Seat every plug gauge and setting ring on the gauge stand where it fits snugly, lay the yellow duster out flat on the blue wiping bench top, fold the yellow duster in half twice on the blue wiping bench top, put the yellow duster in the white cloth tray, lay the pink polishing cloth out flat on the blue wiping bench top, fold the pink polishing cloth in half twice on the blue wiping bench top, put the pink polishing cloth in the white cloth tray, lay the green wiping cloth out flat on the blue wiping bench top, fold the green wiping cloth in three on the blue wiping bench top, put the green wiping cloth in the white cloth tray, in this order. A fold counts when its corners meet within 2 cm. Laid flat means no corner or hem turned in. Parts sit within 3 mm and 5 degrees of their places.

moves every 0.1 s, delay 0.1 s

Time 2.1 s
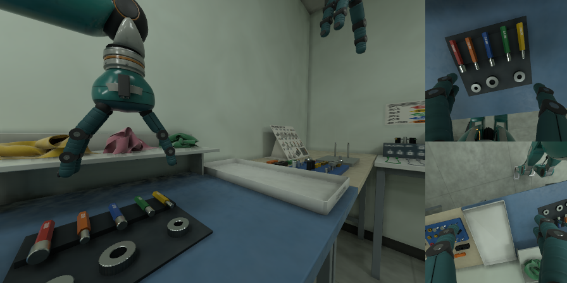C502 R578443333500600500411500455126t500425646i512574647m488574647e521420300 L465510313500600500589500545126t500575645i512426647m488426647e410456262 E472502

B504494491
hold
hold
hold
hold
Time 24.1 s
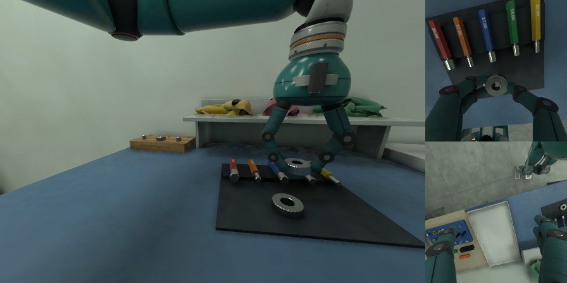C514 R631441232500600500409500541126t500425646i512574647m488574647e570418256 L533522304500600500594500466030t500526645i512478647m488479646e460460322 E524514

L457497518
L457498519499498501500
L457499520499498501500
L457498519500498501500
L456496518500498500500e455492490
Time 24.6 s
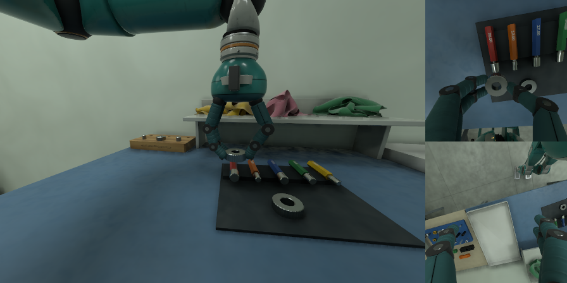C514 R631441232500600500409500541126t500425646i512574647m488574647e570418256 L507521315500600500595500470030t500526645i512478647m488479646e430459322 E524514

L456496518500497500500
L455497520
L455498520500498501500
L455498521500498501500
L455498520500498500500
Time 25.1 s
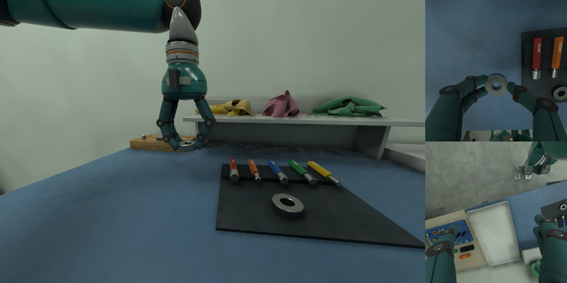C514 R631441232500600500409500541126t500425646i512574647m488574647e570418256 L485519324500600500597500474030t500526645i512478647m488479646e411457315 E524514

L455497520500497500500
L458496522
L460496525500498501500
L463497529500497501500e484494486
L466499532500497500500
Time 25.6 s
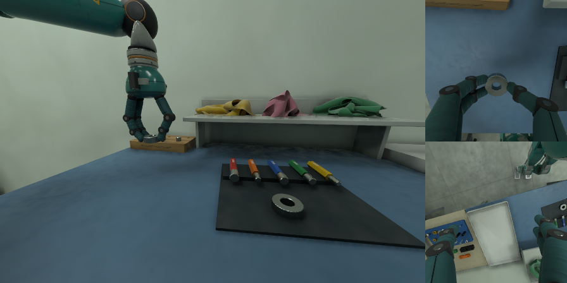C514 R631441232500600500409500541126t500425646i512574647m488574647e570418256 L462518336500600500598500478030t500526645i512478647m488479646e394454305 E524514

L470499535500498500500
L472501536500498501500
L476499539501498500500
L480499540501497500500
L484499541
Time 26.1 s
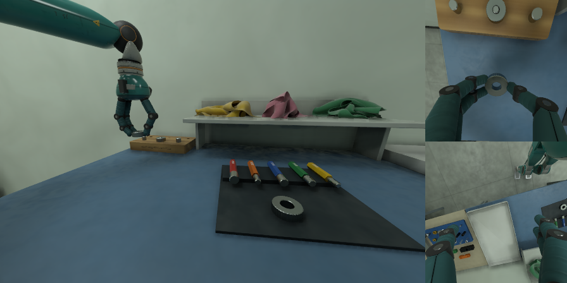C514 R633443232500600500408500540126t500425646i512574647m488574647e571419256 L445519355500600500599499484030t500526645i512478647m488479646e395457302 E524514

L487499542501498501500
L487500543501498501500
L485501542501498500500e524505517
L485504538500498500500
L488507532501498500500
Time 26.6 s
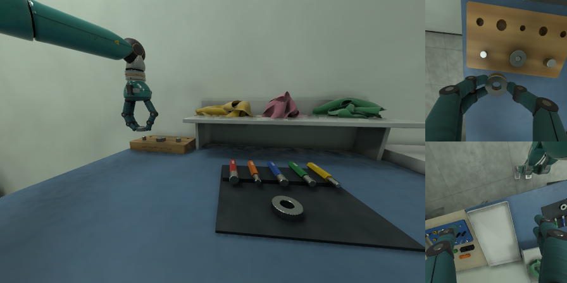C514 R633443232500600500408500540126t500425646i512574647m488574647e571420256 L437520378500600499599500488030t500526645i512478647m488479646e407461311 E524514

L494511520
L497515510
L499513504
L499509501
L499505500
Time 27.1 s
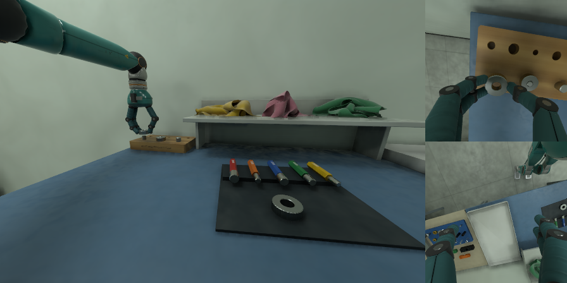C514 R633442232500600500408500540126t500425646i512574647m488574647e571419256 L434525385500600500599500489030t500526645i512478647m488479646e412464314 E524514

hold
hold
hold
L500500501
L499500502
L498501502
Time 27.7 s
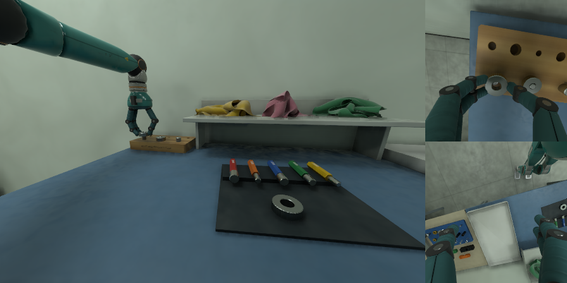C514 R633442232500600500408500540126t500425646i512574647m488574647e571419256 L434527386500600500599500489030t500526645i512478646m488479646e411465314 E524514

L498502502
L499503501
L500503501
L500504500i500516495
hold
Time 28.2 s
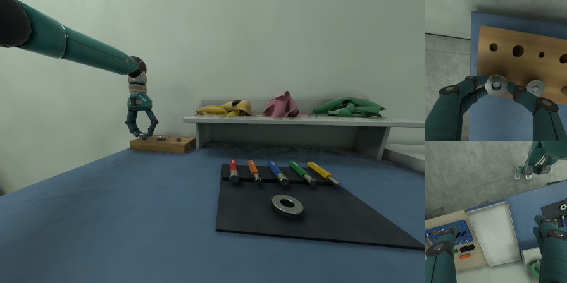C514 R633442232500600500408500540126t500425646i512574647m488574647e571419256 L433528386500600500599500489030t500526645i512478647m488479646e412466315 E524514

L500501500
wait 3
L500500500
L500501500
L500502500
L500502500
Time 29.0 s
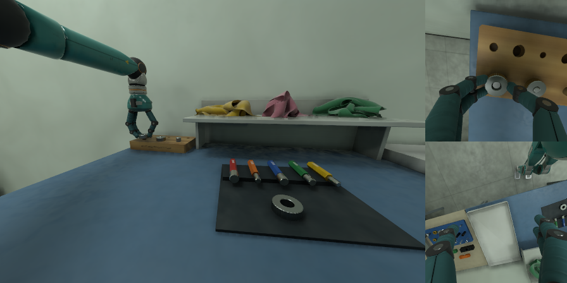C514 R633442232500600500408500540126t500425646i512574647m488574647e571419256 L433529386500600500599500489030t500526645i512478647m488479646e412466314 E524514

L500503500
L500503500
L500503500
hold
L500501500
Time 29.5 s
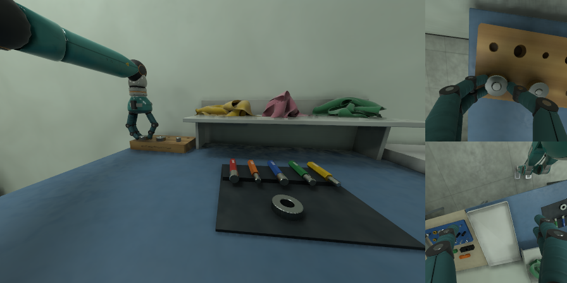C514 R633442232500600500408500540126t500425646i512574647m488574647e571419256 L433531386500600500599500489030t500526645i512478647m488479646e412467314 E524514

L500501500
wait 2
Lt500489497i500508498m500508498
Lt500499500i500501500m500501500
Lt500501500i500499500m500499500
Lt500502500i500497500m500497500
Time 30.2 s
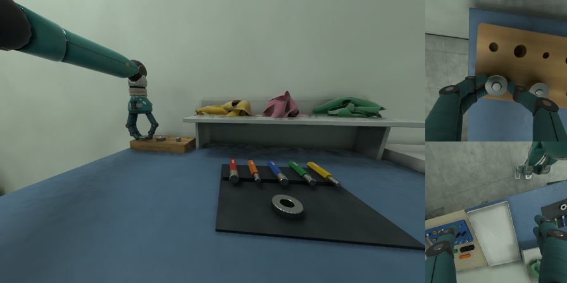C514 R633442232500600500408500540126t500425646i512574647m488574647e571419256 L433531386500600500599500489033t500528645i512477647m488478646e412467315 E524514

Lt500503500i500496500m500496500
Lt500508500i500489500m500489500
L500501500t500510500i500485500m500485500
Lt500506500i500484500m500485500
Li500488499m500488499
Li500492499m500492499
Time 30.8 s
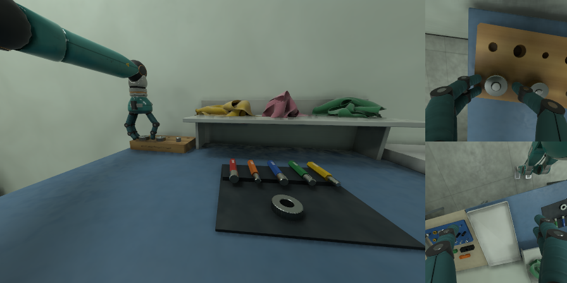C514 R633442232500600500408500540126t500425646i512574647m488574647e571419256 L433531386500600500599500489055t500537645i512465646m488465646e412467315 E524514

Li500495500m500495500
Lt500498500i500499500
Lt500491499i500508500m500508500
Lt500483497i500516499m500516499
Lt500479495i500519498m500520498
